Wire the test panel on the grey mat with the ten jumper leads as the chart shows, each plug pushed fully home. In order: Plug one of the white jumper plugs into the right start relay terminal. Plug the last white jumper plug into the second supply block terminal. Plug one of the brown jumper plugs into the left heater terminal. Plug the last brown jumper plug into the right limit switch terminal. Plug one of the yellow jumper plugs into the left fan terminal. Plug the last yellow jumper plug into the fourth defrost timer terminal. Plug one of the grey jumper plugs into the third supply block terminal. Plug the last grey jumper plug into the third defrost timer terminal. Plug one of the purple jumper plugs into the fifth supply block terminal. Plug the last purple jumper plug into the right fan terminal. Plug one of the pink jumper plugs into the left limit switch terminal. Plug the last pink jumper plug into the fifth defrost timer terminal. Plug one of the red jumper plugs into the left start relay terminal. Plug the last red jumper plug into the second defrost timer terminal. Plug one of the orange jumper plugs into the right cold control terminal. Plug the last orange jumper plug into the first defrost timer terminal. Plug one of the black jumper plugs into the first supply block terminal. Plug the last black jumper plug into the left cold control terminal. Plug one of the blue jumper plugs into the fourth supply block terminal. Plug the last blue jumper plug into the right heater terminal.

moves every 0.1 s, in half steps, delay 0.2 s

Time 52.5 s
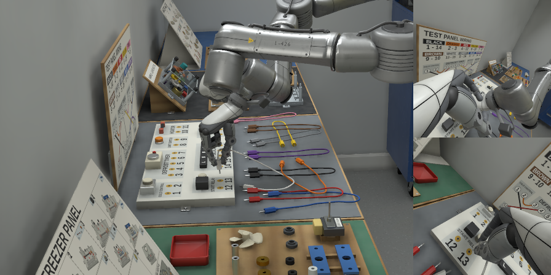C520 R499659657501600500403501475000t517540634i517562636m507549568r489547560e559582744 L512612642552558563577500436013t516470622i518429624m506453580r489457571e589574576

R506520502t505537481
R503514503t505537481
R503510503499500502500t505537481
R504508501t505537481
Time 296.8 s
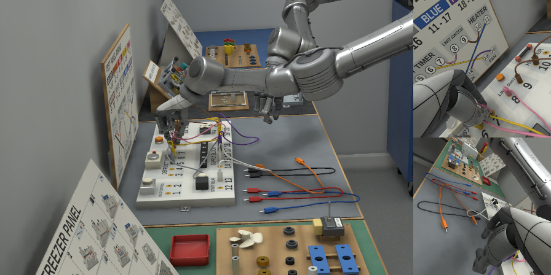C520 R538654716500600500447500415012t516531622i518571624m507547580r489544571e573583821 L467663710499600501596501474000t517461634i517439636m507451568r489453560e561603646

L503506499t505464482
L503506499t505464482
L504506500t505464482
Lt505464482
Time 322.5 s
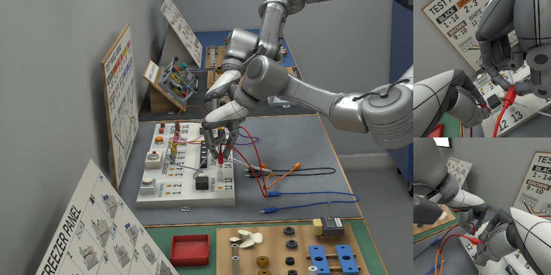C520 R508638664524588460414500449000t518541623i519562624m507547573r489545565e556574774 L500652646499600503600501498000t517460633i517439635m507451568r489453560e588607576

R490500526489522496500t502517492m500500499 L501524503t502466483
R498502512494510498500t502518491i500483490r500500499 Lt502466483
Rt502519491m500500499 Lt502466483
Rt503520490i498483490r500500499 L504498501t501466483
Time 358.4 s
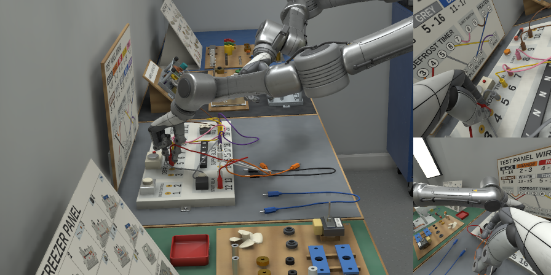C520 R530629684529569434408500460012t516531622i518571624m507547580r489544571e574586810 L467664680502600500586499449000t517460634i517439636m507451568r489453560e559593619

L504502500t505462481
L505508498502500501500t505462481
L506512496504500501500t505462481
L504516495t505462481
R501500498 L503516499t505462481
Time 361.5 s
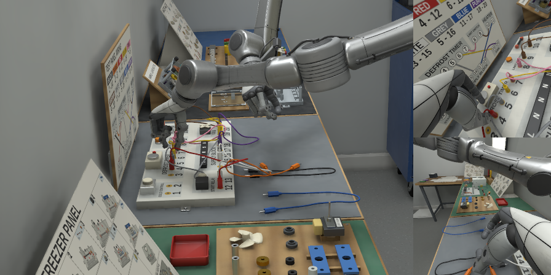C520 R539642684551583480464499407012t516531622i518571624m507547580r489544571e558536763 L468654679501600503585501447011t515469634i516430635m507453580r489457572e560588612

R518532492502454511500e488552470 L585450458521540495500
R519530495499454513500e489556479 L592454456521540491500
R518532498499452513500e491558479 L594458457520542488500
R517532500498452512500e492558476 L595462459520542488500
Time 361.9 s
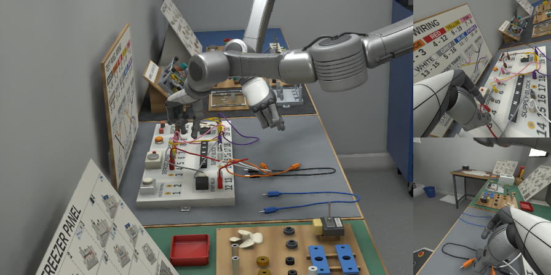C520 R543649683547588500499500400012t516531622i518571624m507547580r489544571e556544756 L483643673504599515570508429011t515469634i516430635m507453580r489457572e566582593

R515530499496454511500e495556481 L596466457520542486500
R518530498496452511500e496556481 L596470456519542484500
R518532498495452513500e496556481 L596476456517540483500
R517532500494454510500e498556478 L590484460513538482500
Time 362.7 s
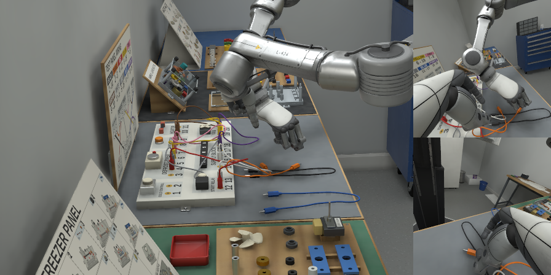C520 R548664682522596519564500423012t516531622i518571624m507547580r489544571e554565749 L523632655533590528524521405011t515469634i516430635m507453580r489457572e583584571

hold
L504502501499502497500
R503498503
hold
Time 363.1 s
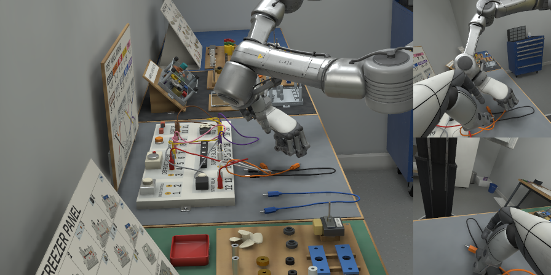C520 R549668682518597518572500431012t516531622i518571624m507547580r489544571e554568746 L528635652538588528518523404011t515469634i516430635m507453580r489457572e585586569

hold
hold
R503498503 L502496505
R502498505
L501498503
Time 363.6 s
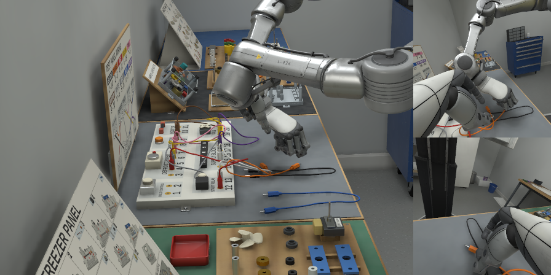C520 R549668682518597519572500431012t516531622i518571624m507547580r489544571e554568746 L528635652539588527517522404011t515469634i516430635m507453580r489457572e585587570

hold
hold
R510516506500502500500
R517534513500504500500
R515540512500504500500 L503498503
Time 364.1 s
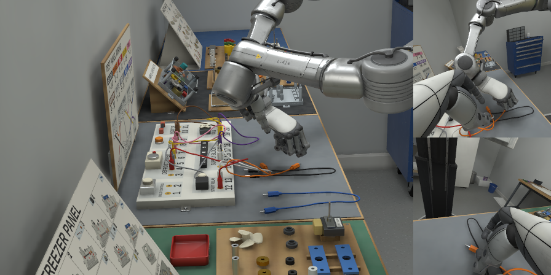C520 R549668683518597518572500431012t516531622i518571624m507547580r489544571e554568747 L528635652539588527517522404011t515469634i516430635m507453580r489457572e584587570

R510534508
R507526505500502500500
R504516501
R504508501
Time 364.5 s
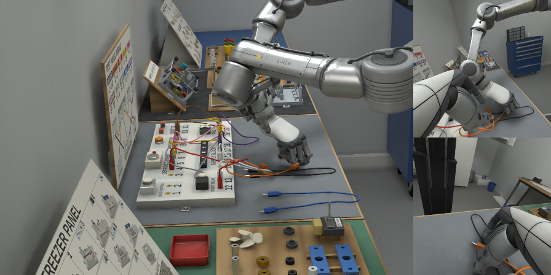C520 R551676685518597518571500429012t516531622i518571624m507547580r489544571e555573748 L528635653539588527517522404011t515469634i516430635m507453580r489457572e584587570

hold
hold
hold
Rt500501500i500499500
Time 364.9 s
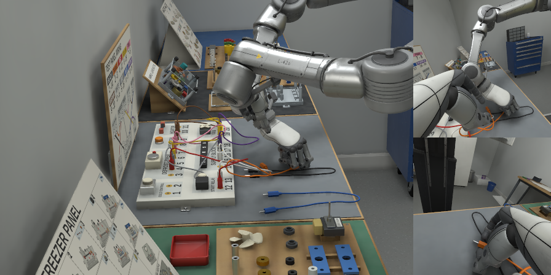C520 R552678684519597518570500429012t516531622i518570623m507547580r489544571e555575748 L528634652539588527517522404011t515469634i516430635m507453580r489457572e584587570

Rt501504500i501496500
hold
Rt500504501i500496501
Rt501504500i500501500
Rt501505500
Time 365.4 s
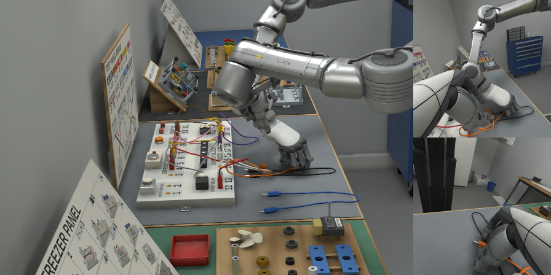C520 R552678684519597518570500429008t517534622i518569623m507547580r489544571e555575748 L528635652539588527517522404011t515469634i516430635m507453580r489457572e584587570

Rt501505500i500502500
Rt501505500
Rt501505500i499501501
Rt501505500
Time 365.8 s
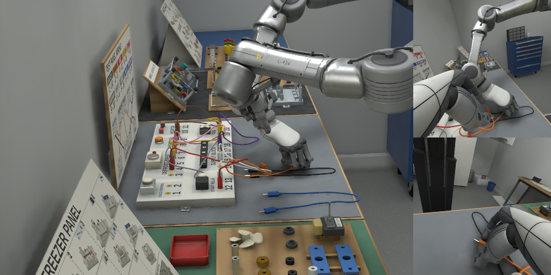C520 R551678684519597518570500429004t518539622i518570623m507547580r489544571e555575748 L528635653539588527517522404011t515469634i516430635m507453580r489457572e584587570

Rt501505500
Rt500501499i500500501
Rt501505498i501495499m500500499r500500499
Rm500500497r500500497
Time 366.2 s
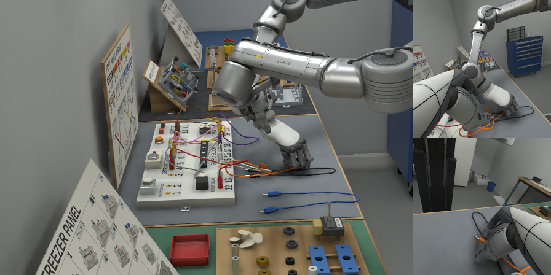C520 R552678685519597518570500429000t519544623i518571623m507547580r489544571e555575748 L528634653539588527517522404011t515469634i516430635m507453580r489457572e584587570

Rm500500496
Rr500500497
Rm500500497r500501498
Rr500501498
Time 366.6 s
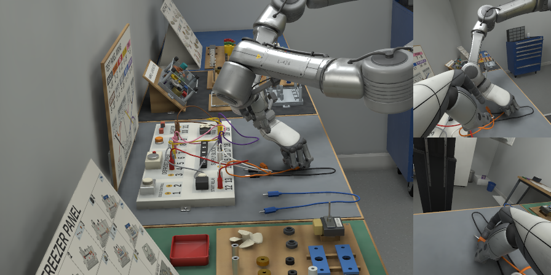C520 R552678684519597518570500429000t519546622i518570623m507547577r489544568e555575748 L528635652539588527517522404011t515469634i516430635m507453580r489457572e584587570

hold
hold
R501496503 L503492503
R501488503m500500501r500500501 L504486506
R503476503499500502500 L505482510502504501500
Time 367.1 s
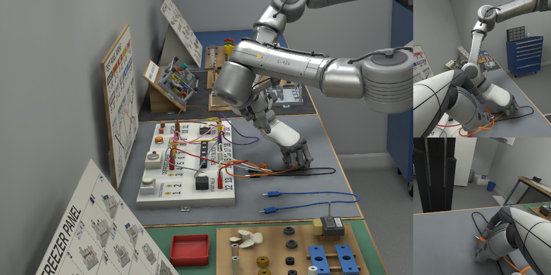C520 R552678684519597518570500429000t519546622i518570623m507547574r489545566e555575748 L528635652539588527517522404011t515469634i516430635m507453580r489457572e584587570

R503468503496502505500t500505498i500495499 L508482514503508499500
R503464503489508513500t500506498m500500499r500500499 L511484521503508497500
R506460502481512521500t501507497i501494498m500500498r500500498 L515486527501510496500
R508454501474516529500t501508497i501493498m500500497r500500497 L521490536501514496500e477502526
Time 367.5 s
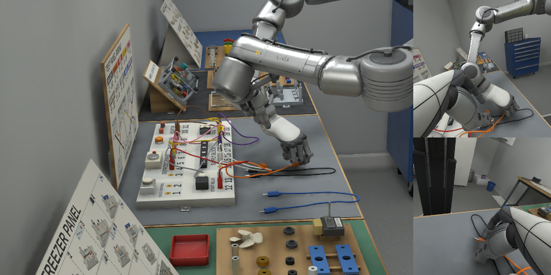C520 R551674685517597517570500428000t519546622i518568623m507547575r489545567e554571750 L529632654540587527515523404011t515469634i516430635m507453580r489457572e583586571

R508448501472518534500t501509496i501492497m500500497r500501497 L523494541503516497500e476504529
R508446497470520538500t501510496i501491497m500501497 L525500542503516497500
R508448490472520541500t501511495i502490496 L527506540504516495500
R508450486473520541500t501512495 L525512535504514495500
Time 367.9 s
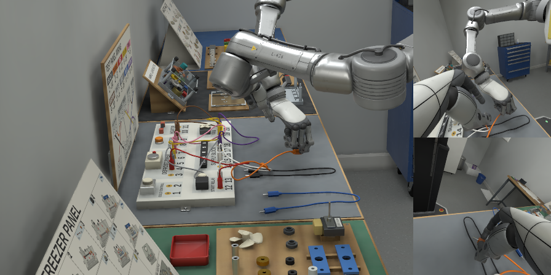C520 R551666684501600502562501422000t519546623i518567623m507547572r489545564e555560766 L532630660544586525507524403011t515469634i516430635m507453580r489457572e580586575

R507452481473520541500t501513494i502489496m500500501 L522514528503512497500
R505458476476518540500t502513493i502488495 L518516520501510498500
R502464473480518542500t502514493i502487494 L516516515501508498500
R499480474485516535500t501515493i502486494 L515514510501506498500
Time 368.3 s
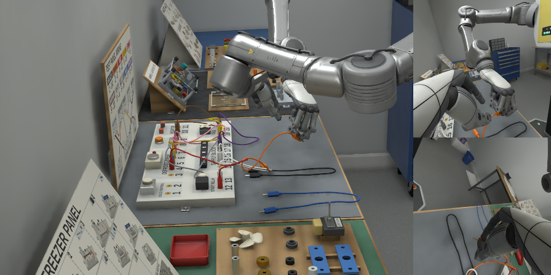C520 R551654680466593483548501412000t519547623i519567623m507548570r489546563e557553777 L538632668550584522496527404011t515469634i516430635m507453580r489457572e577590580

R495494479487512527500t502515492 L512510507
R498502489t502516491i503485493 L507504503
R501502498498502506500t502517491m500500499 L503500503
Rt502516492i503486494m500500498r500500499
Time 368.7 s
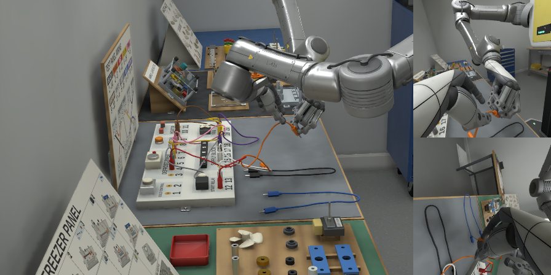C520 R549648674442578477537500407000t519547623i518567623m507548571r489546563e556550772 L540635670552583520492528404011t515469634i516430635m507453580r489457572e576592582

Rt501510495i501491496r500501498
R504498501t501510495m500500498 L504500501
Rt501510495 L515514501498502499500
Rt501510495 L525528501494504498500
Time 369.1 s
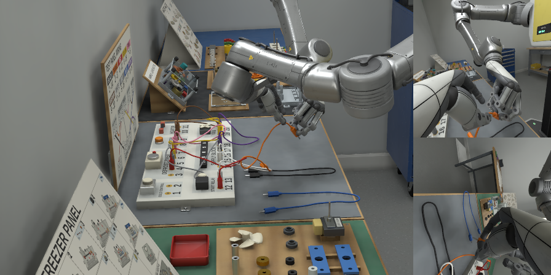C520 R549649674440577477536500407000t519547623i519567623m507548569r489546562e556551771 L540636670552583520492528404011t515469634i516430635m507453580r489457572e576593582

L526534504
L524530505e504512500
L519522505
L511514504
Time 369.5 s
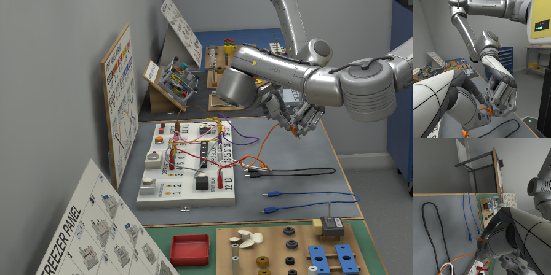C520 R549649674440577477536500407000t519546623i518567623m507548568r489547561e556551771 L544641670553583517491526404011t515469634i516430635m507453580r489457572e577595582

L507506503
Rt502512494i502490496m500501500
Rt502514493i502488495
Rt502516492i503486494
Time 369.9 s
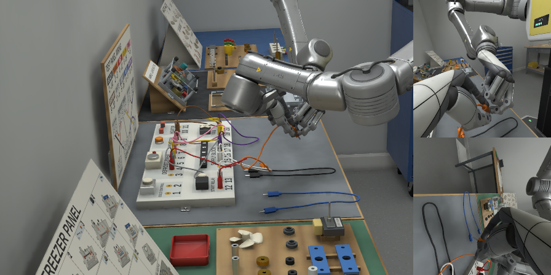C520 R549649674440577477536500407000t519546623i518567623m507548568r489547561e556551771 L547644671553583517491526404011t515469634i516430635m507453580r489457572e578596581

Rt502519490i503483492 Lt500498500i500501500
Rt502521489i503482491 Lt501495500i500504500
Rt503522488i503480490 Lt501495500
Rt503522488 Lt501495500i501504500
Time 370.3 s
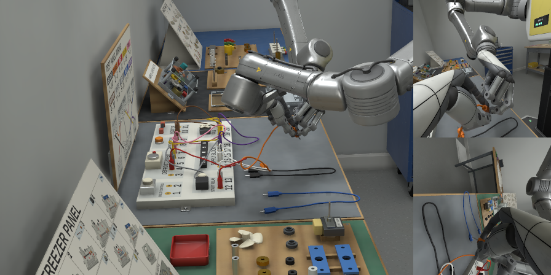C520 R549649674440577477536500407000t519547623i519567623m507549568r489547561e556551771 L547644671553583517491526404010t515468634i516431635m507453580r489457572e578596581

Rt503522488 Lt501495500i501505500
Rt503521488 Lt501496500
Rt503521487 Lt500501500i500506500
Rt503521487 Lt500501500i500506500
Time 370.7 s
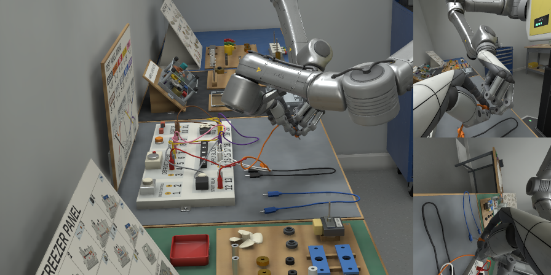C520 R549649673440577477536500407000t519547623i518567623m507549568r489547561e556551771 L547644671553583517491526404002t516462635i517434636m507453580r489457572e578596581

Rt503521487 Lt501486495i502514495m500500499r500500499
Rt503521488 Lt503471488i505526487m500500496r500500497
Rt503521488 L504502501t505462481i508535479
Rt503521488 Lt504463482i507535480m500500497r500500497
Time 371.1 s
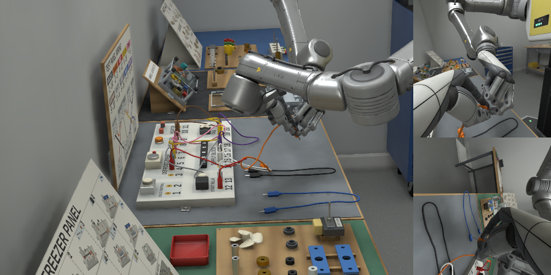C520 R549649673440577477536500407000t519547623i519567623m507549568r489547561e556551771 L547644671553583518491526404002t516463635i517437637m507453580r489457572e578596581

Rt503521488 Lt504464482i507534481m500500497r500500497
Rt503521488 Lt504464482m500500497r500500497
Rt503521488 Lt504464482m500500497r500500497
Rt503521487 Lt504465482m500500497r500499497
